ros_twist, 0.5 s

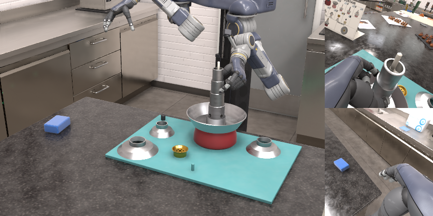R 473 -153 334, 24 34 -91, 82 -57 0, 96, tips 15 -12 123, 21 106 124, 4 106 125, -13 107 122, -28 104 102. L 445 449 222, 73 -20 -65, -26 -97 0, 24, tips 15 -19 124, 19 -71 126, 6 -45 63, -10 -43 56, -22 -42 51. Base. Camera 1536 1495 776, -57 -72 -39, -78 62 0

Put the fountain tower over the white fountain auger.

right_twist: {linear: {x: 0.000, y: 0.000, z: 0.000}, angular: {x: 0.00, y: 0.00, z: 0.00}}
right_gripper: {position: 0.096}
right_thumb: {thumb_x: 0.000, thumb_y: 0.000, thumb_z: 0.000}
right_index: {index_x: 0.000, index_y: 0.000, index_z: 0.000}
right_middle: {middle_x: 0.000, middle_y: 0.000, middle_z: 0.000}
right_ring: {ring_x: 0.000, ring_y: 0.000, ring_z: 0.000}
right_little: {little_x: 0.000, little_y: 0.000, little_z: 0.000}
left_twist: {linear: {x: 0.000, y: 0.000, z: 0.000}, angular: {x: 0.00, y: 0.00, z: 0.00}}
left_gripper: {position: 0.033}
left_thumb: {thumb_x: -0.004, thumb_y: 0.058, thumb_z: 0.010}
left_index: {index_x: -0.001, index_y: -0.058, index_z: 0.013}
left_middle: {middle_x: 0.000, middle_y: 0.000, middle_z: 0.003}
left_ring: {ring_x: 0.000, ring_y: 0.003, ring_z: 0.002}
left_little: {little_x: 0.000, little_y: 0.000, little_z: 0.000}
cmd_vel: {linear: {x: 0.000, y: 0.000}, angular: {z: 0.000}}
